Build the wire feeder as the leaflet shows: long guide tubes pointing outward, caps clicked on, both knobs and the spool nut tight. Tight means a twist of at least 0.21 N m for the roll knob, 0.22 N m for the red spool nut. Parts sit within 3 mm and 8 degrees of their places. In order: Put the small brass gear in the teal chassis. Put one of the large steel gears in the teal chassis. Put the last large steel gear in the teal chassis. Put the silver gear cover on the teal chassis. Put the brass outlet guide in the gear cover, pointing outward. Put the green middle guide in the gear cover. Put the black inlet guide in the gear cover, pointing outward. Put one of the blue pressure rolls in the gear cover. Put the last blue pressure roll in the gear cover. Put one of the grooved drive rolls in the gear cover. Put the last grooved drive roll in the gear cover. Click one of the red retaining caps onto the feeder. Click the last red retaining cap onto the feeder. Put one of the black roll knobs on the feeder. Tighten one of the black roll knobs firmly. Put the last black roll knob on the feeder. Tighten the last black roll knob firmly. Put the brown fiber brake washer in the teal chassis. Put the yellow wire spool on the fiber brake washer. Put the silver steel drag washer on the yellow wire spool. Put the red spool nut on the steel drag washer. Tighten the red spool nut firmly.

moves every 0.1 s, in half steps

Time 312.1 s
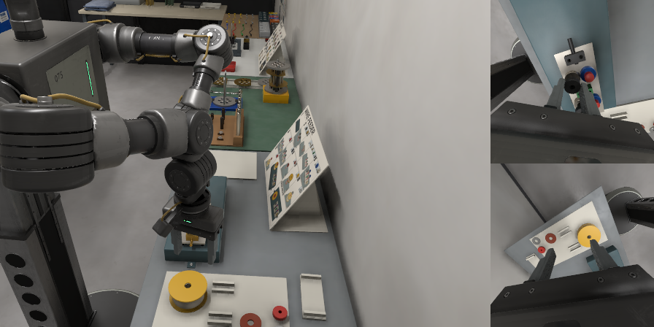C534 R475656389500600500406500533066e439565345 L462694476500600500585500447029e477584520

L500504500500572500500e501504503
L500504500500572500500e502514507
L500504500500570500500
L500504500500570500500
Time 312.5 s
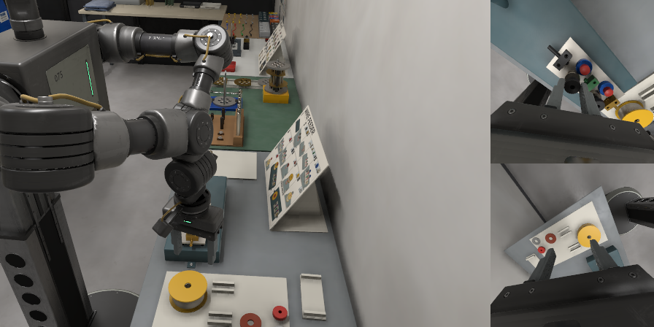C534 R475656389500600500405500533066e439565345 L462694476500600500542500409029e477585520

L500504500500572500500
L500504500500568500500
L500504500500556500500
L500504500500542500500
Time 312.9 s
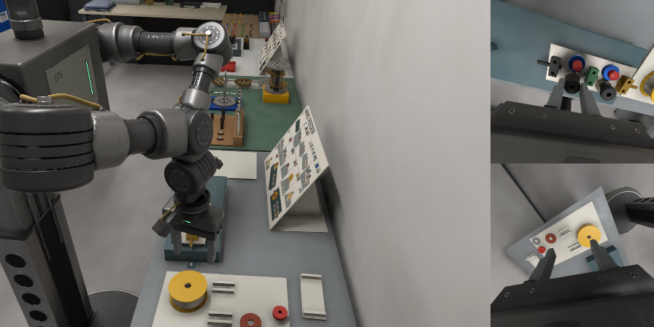C534 R475656389500600500405500533066e439565345 L462694476500600500498500400029e477582519

L500504500500522500500
hold
L500504500500502500500
hold
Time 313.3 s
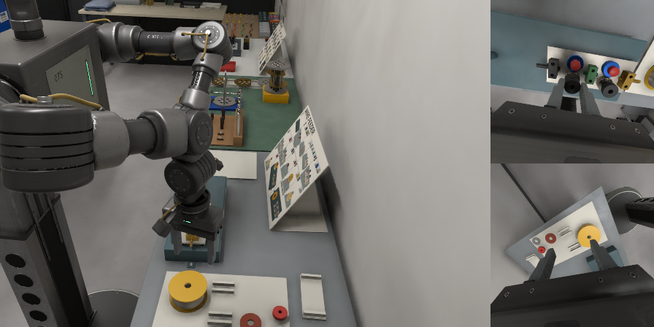C534 R475656388500600500406500533066e439565345 L462694477500600500491500400029e477582518

hold
L500504500500500500515
L500504500500500500511
hold
hold
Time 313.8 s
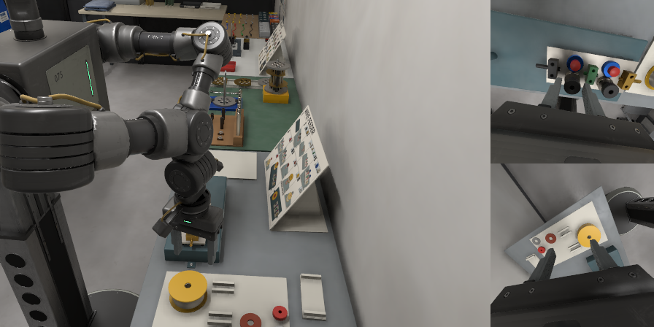C534 R476657388500600500406500533066e439565345 L462695476500600500491500400040e477582518

L500500500500498500500
L500498500500492500500
L500496500500482500500
L500496500500468500500
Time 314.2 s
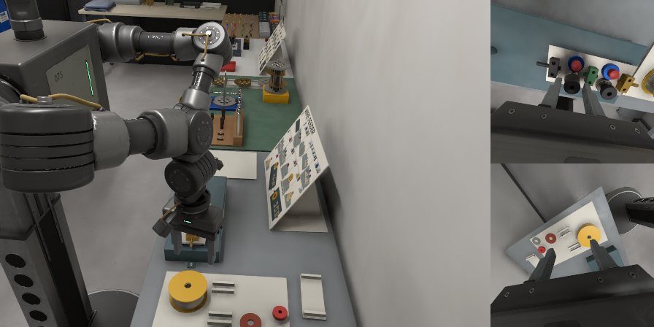C534 R475656388500600500406500533066e439565345 L462694476500600500500500400040e477582519

L500498500500452500500
L502500501500428500500
L502500501500410500500e503514511
L500500500500400500500
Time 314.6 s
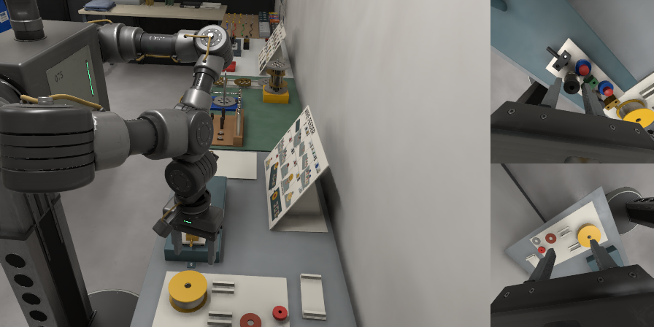C534 R476657388500600500406500533066e439565345 L463694476500600500553500415040e477585521

L498500499500398500500
L500500500500396500500
L499500502500398500500
L497502501500396500500e503514509
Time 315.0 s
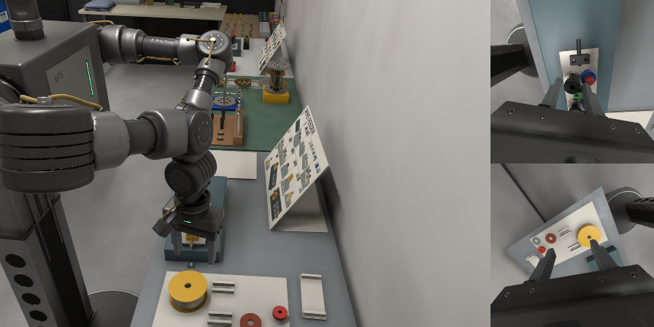C534 R476656388500600500405500533066e439565345 L462694477499600500597501476040e478589524

L500500500500396500500
L500500500501398498500
L500500500500398500500
L500500500500398500500
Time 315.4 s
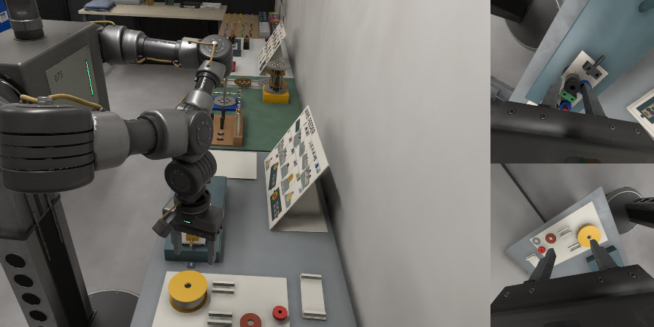C534 R475657388500600500406500533066e439565345 L462694476500600500591500541040e478593526

L500500500500398500500
L499500502500398500500
L499500502500398500500e499514504
L498500499502398501500
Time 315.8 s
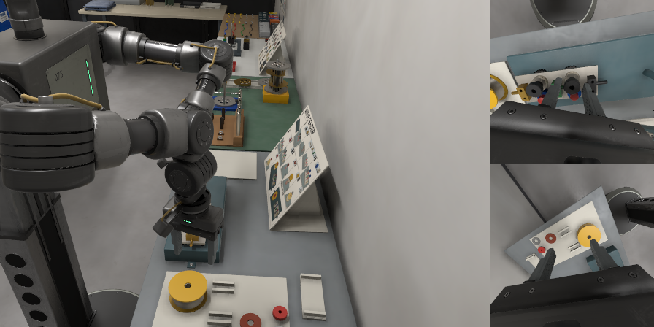C534 R476656389500600500405500533066e439564345 L462694477500600499538501592040e478597528

L498500499502398501500
L500500500500398500500e499512504
L502500501501398498500e501494498
L500500500500396500500
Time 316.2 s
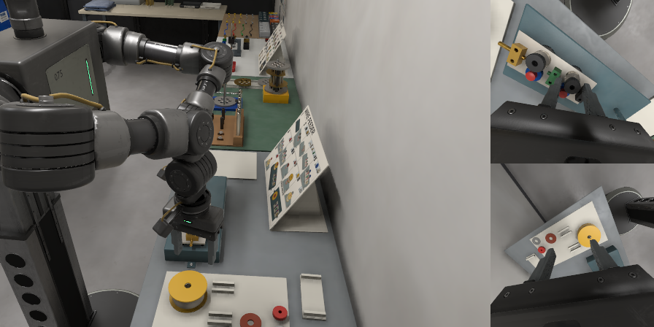C534 R476657389500600500405500533066e440564345 L462694477500600500456500590040e478599529

L498500499500396500500e499508502
L500500500500398500500e501496498
L500500500500398500500e501490496
L500500500500396500500
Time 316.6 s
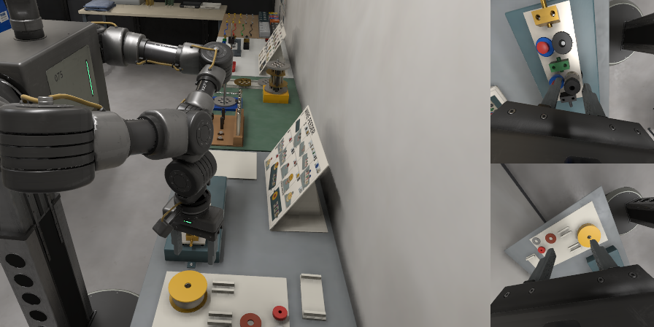C534 R476657388500600500405500533066e439565345 L462694476500600500410500544040e478599529

L500498500500398500500e499504502
L499500502500398500500e500490494
L500500500500398500500
L498500499499396502500
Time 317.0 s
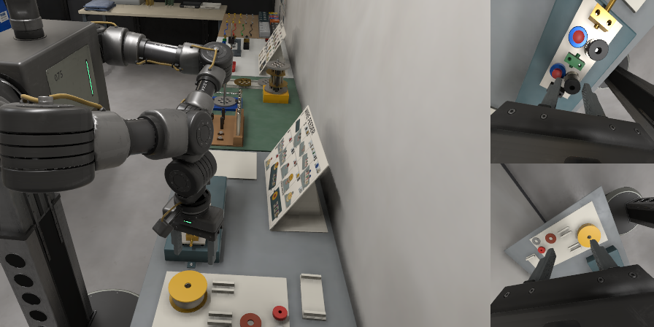C534 R475657388500600500406500533066e439565345 L462694476500600500408500461040e478599528

L500500500499400502500e500514508
L501500503500418500500
L499500502500442500500
L498500499500468500500
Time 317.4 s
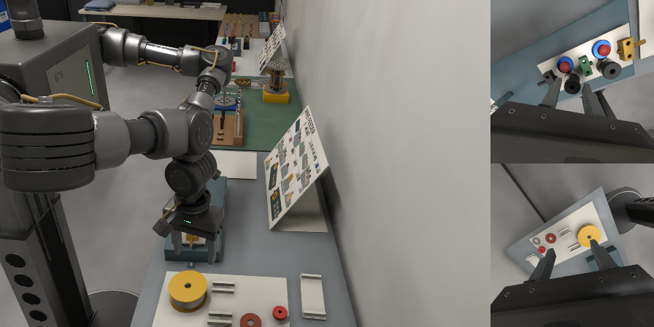C534 R476657389500600500405500533066e439565345 L462694477500600500441500419040e478601530

hold
hold
hold
L500500500500500500496
hold
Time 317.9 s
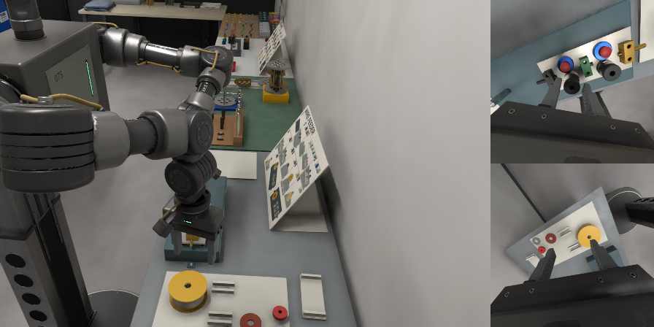C534 R476657388500600500406500533066e439565345 L462694476500600500443500418036e478602530

L499500502500500500496
hold
L500500500500502500496
hold
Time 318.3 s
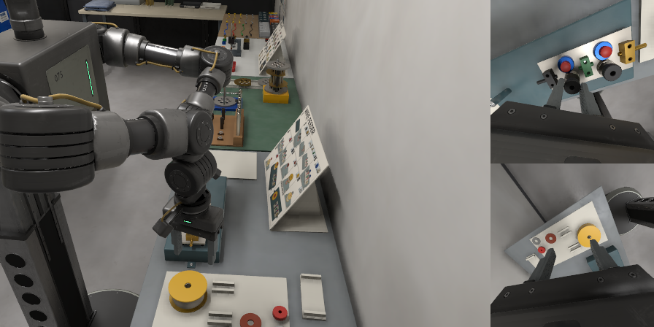C534 R476657388500600500406500533066e439565345 L462694477500600500443500418029e478602530

L500500500500500500496
hold
hold
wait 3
L500500500500514500500
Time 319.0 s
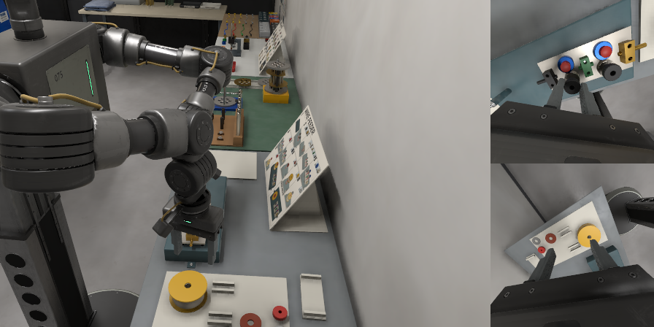C534 R475657388500600500405500533066e439565345 L462694477500600500442500419029e478602530

L500500500500532500500
L500500500500550500500
L500500500500562500500
L500500500500570500500e500484492
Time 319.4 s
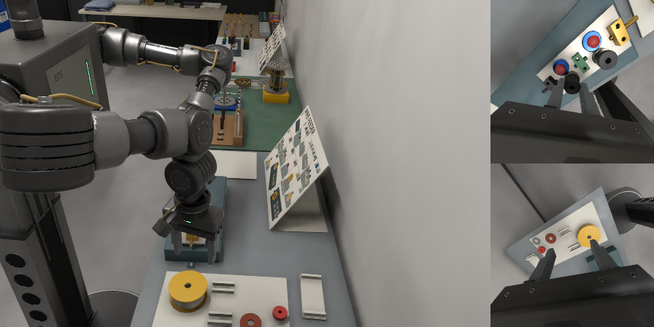C534 R475656388500600500405500533066e439565345 L462694477500600500415500447029e478601529

L500500500500572500500
L500500500500570500500
L500500500500570500500
L500500500500570500500
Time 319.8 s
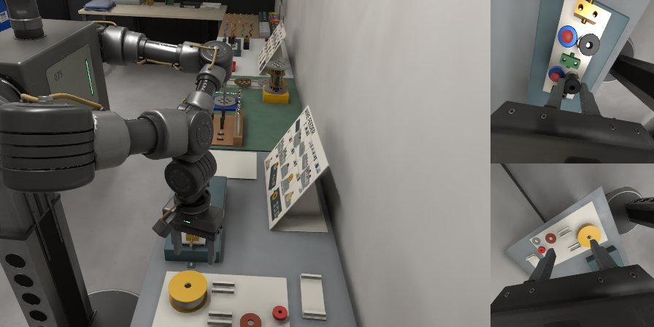C534 R475657388500600500406500533066e440564345 L462694477500600500400500497029e478598528

L500500500500570500500e500484492
L500500500500570500500
L500500500500570500500
L500500500500570500500
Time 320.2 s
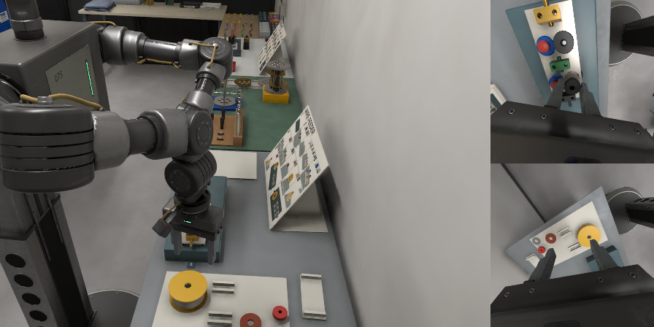C534 R475656388500600500405500533066e439565345 L462694477500600500412500547029e478595527

L500500500500572500500
L500500500500570500500e499484489
L500500500500570500500
L500500500500572500500
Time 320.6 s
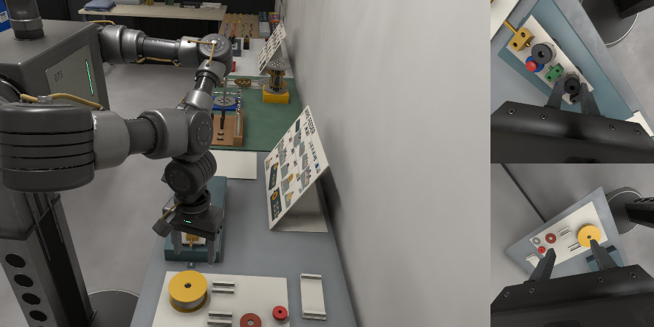C534 R475656388500600500406500533066e439565345 L462694477500600500447500585029e478592525

L500500500500570500500
L500500500500570500500e500484492
L500500500500570500500
L500500500500570500500
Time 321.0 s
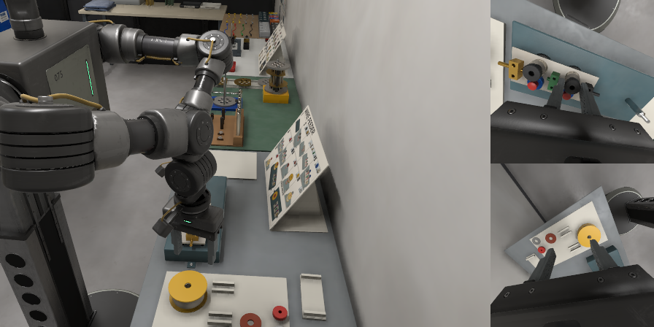C534 R475656388500600500406500533066e439565345 L462694477500600500496500600029e478589523

L500500500500572500500
L500500500500570500500e499484491
L500500500500572500500
L500500500500572500500
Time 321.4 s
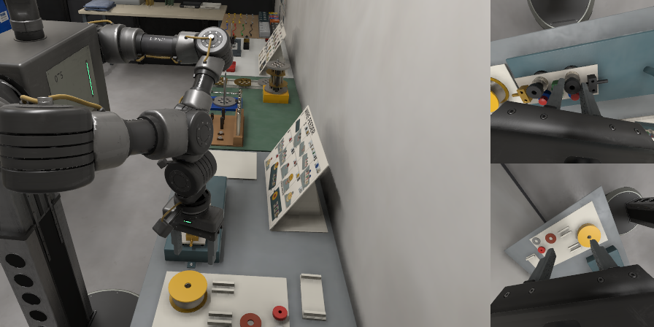C534 R475657388500600500405500533066e439565345 L462694477500600500548500588029e478586521

L500500500500570500500
L500500500500570500500e497484489
L500500500500570500500e499494496
L500500500500570500500e502506507
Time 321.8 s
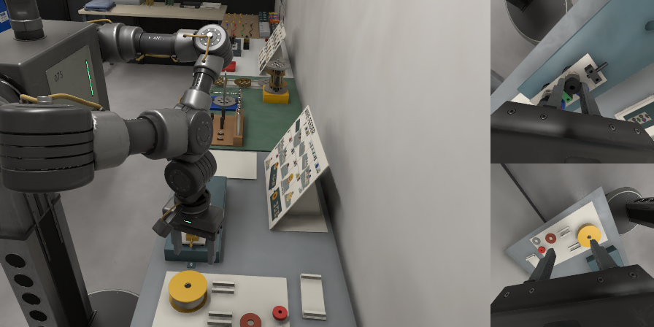C534 R475656388500600500406500533066e439565345 L462694477500600500581500558029e477584520

L500500500499570502500
L500500500500570500500
L500500500500570500500e500502500
L500500500500570500500
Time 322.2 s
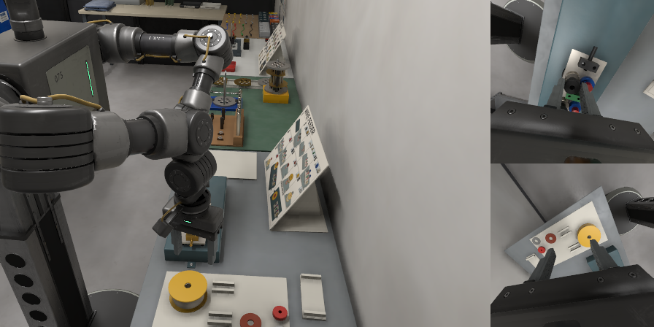C534 R475657388500600500406500533066e439565345 L462694477500600500600500504029e477585520

L500500500500572500500
L500500500500572500500
L500500500500570500500e502506507
L500500500500570500500e504516514
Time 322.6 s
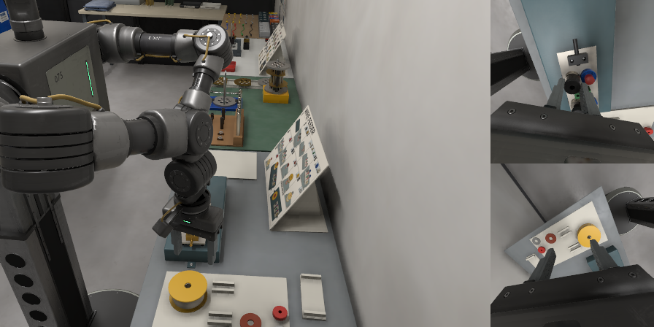C534 R475657388500600500406500533066e439565345 L462694477500600500588500453029e477584520

L500500500499570502500
L500502500499570502500
L500502500500570500500
L500502500500572500500e501502503
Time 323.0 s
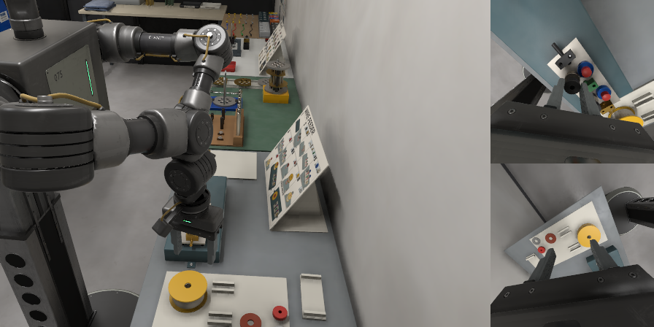C534 R475656388500600500405500533066e439565345 L462694476500600500553500415029e477584520

L500500500500572500500
L500500500500570500500
L500500500500568500500
L500500500500556500500
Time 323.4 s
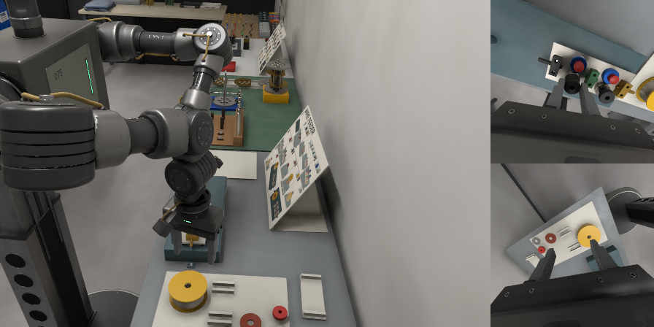C534 R475657389500600500405500533066e440564345 L462694476500600500510500400029e477583519

L500500500500540500500
L500500500500522500500
hold
hold
hold
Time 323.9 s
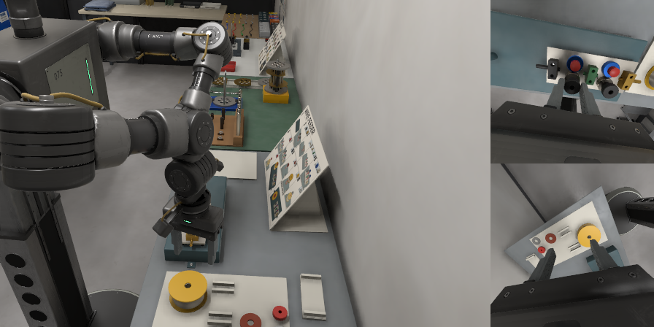C534 R475656388500600500405500533066e440564345 L462694476500600500491500400029e477582518

hold
L500500500500500500514
L500500500500500500511
hold
hold
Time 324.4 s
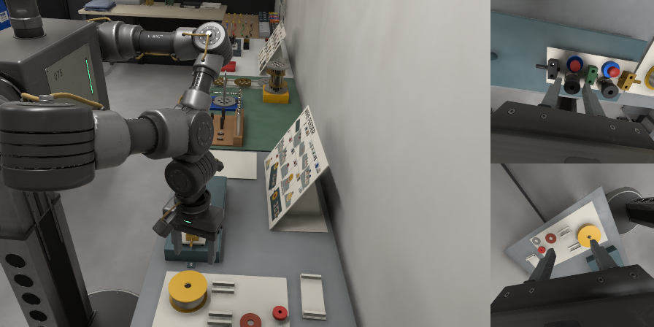C534 R476657388500600500406500533066e440564345 L462695476500600500491500400040e477582518

L500500500500494500500
L500500500500488500500
L500500500500476500500
L500500500500462500500
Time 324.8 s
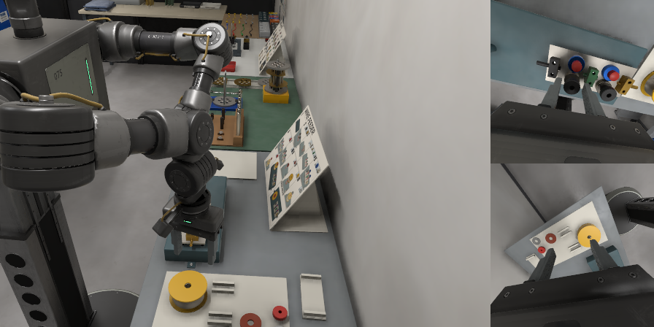C534 R476657388500600500406500533066e440564345 L462695476500600500504500400040e477583519

L499500502500440500500
L499500502500418500500
L500502500500404500500
L500500500500398500500
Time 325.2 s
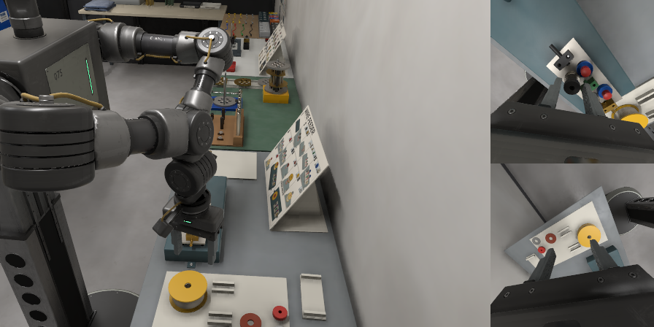C534 R476657388500600500406500533066e440564345 L462695476500600500561500421040e478587522

L500500500500398500500
L500500500500398500500
L498500499501398498500
L498500499500396500500e501516504
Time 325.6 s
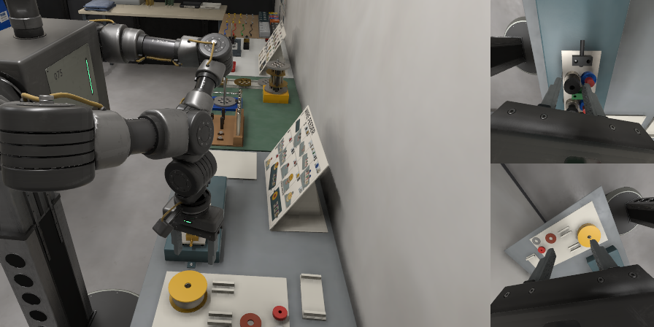C534 R476657388500600500406500533066e440564345 L462695476500600500599500485040e478592525

L500500500500398500500
L499500502500398500500
L499498502500398500500
L500500500500396500500
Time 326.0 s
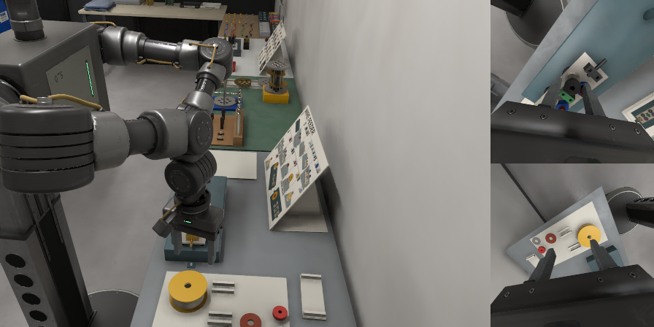C534 R476656388500600500406500533066e439565345 L462695477500600500582501557040e478595527

L500500500500396500500
L498502499502398501500
L500500500502398501500e499512502
L500500500500398500500
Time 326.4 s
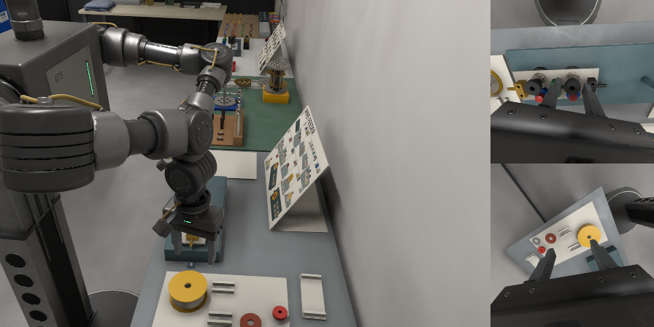C534 R476657388500600500406500533066e439565345 L462695477499600500520500598040e478599529

L500500500501398498500e500498500
L500500500500398500500e500492494
L500498500500400500500
L499500502500398500500e499504502
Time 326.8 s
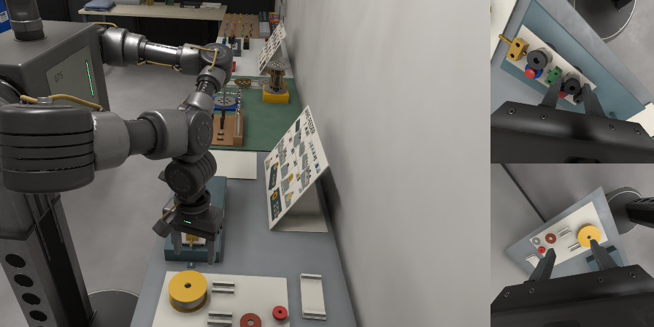C534 R475657388500600500405500533066e439565345 L462695476500600500448500585040e478600529

L500500500500396500500e499492496
L500500500500396500500
L500500500500398500500
L500500500500400500500e501498498
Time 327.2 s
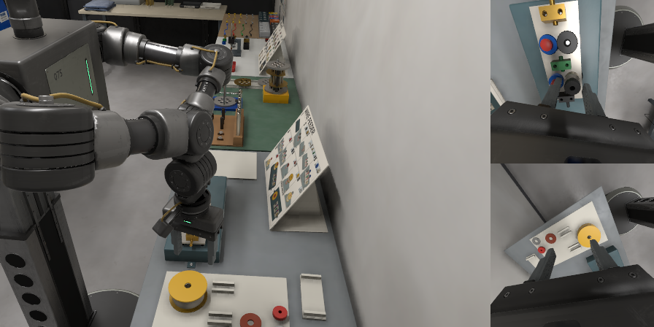C534 R475657388500600500405500533066e440564345 L462695476500600500403500526040e478601529

L499500502502398501500e502488494
L498500499500398500500
L498500499500396500500e500510506
L500500500499398502500e501492498
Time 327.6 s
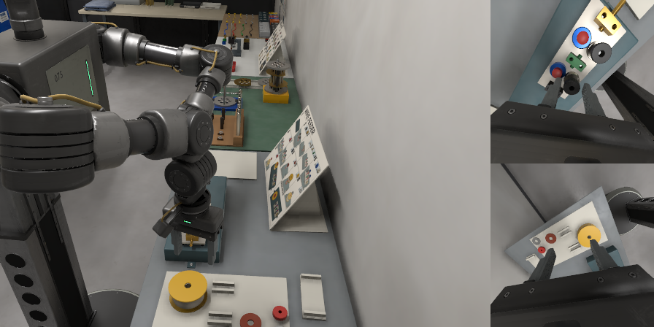C534 R475657388500600500406500533066e439565345 L462695476500600500412500452040e478601529

L499498502500408500500
L500498500500430500500
L500500500500454500500
L500500500500480500500
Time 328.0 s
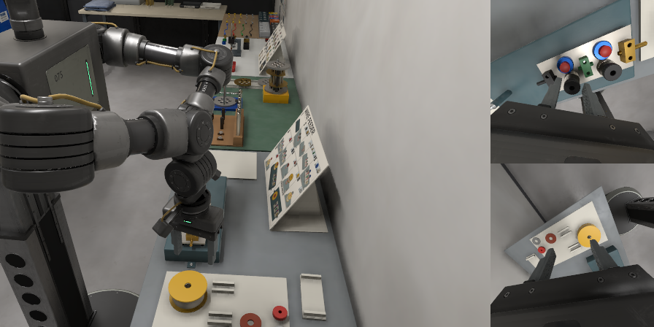C534 R476657388500600500406500533066e439565345 L462695476500600500442500418040e478601529

hold
hold
L500500500500500500496
hold
hold
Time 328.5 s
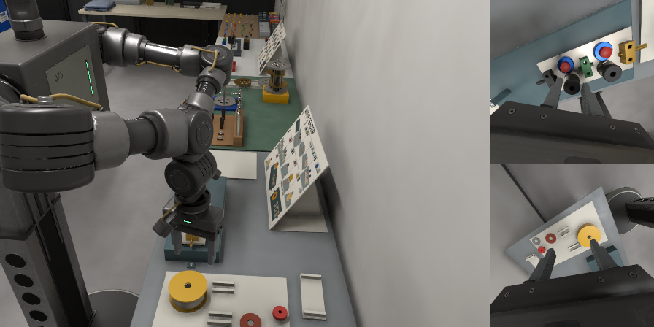C534 R476657388500600500406500533066e439565345 L462695476500600500443500418036e478601529

L499500502500500500496
hold
L500500500500500500496
hold
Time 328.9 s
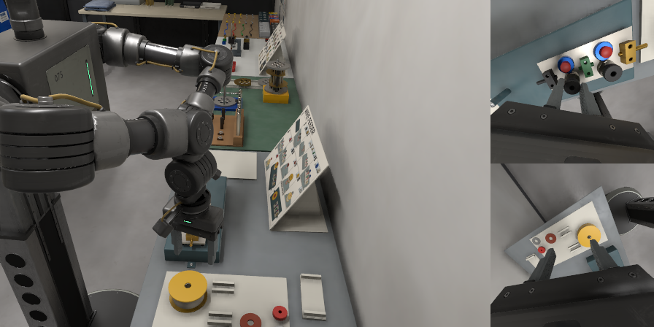C534 R476657388500600500405500533066e439565345 L462695476500600500443500418029e478601529

L500500500500500500496
hold
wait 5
L500500500500516500500e501490498
L500500500500532500500
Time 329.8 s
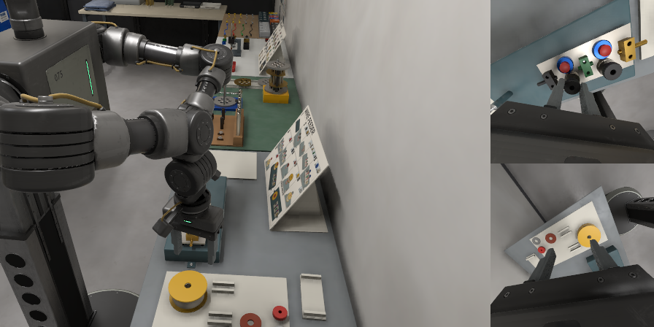C534 R475656389500600500406500533066e439564345 L462695476500600500436500423029e478600529

L500500500500550500500
L500500500500562500500
L500500500500570500500
L500500500500570500500e500484492
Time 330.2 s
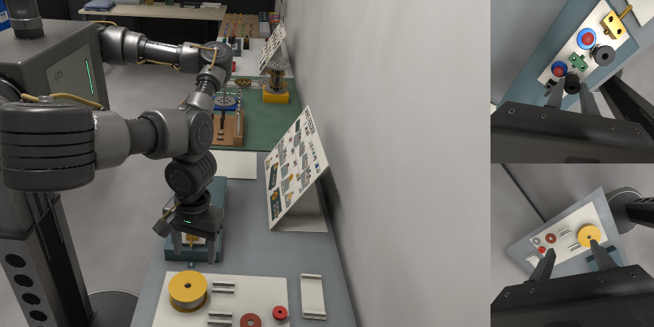C534 R476657388500600500405500533066e440564345 L462695477500600500409500459029e478598528

L500500500500570500500
L500500500500572500500
L500500500500572500500
L500500500500570500500
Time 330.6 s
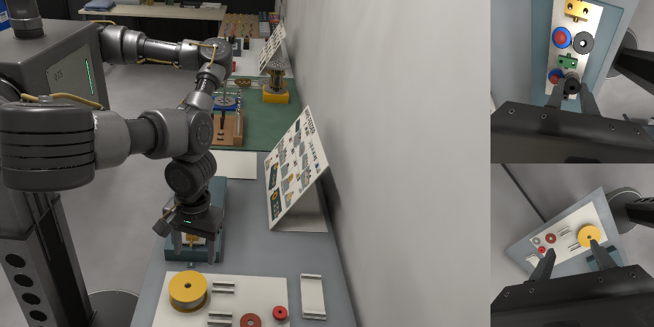C534 R475657388500600500405500533066e440564345 L462695477500600500401500510029e478595527

L500500500500570500500e500484494
L498500499500570500500
L498500499500570500500
L498500499500572500500
